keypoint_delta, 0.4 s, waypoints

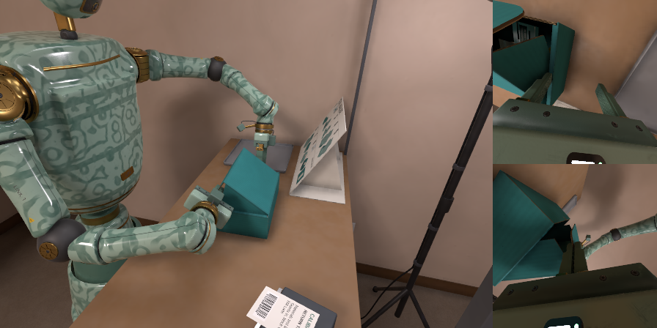R -77 432 646, 15 14 98, -84 -51 20, 2. L 56 485 898, -7 96 -29, 23 29 93, 84. Base. Camera 565, 0 47 88, 100 0 0

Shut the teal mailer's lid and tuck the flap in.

R500520502507498498512510497 L500504499500499500501505507 B500500500
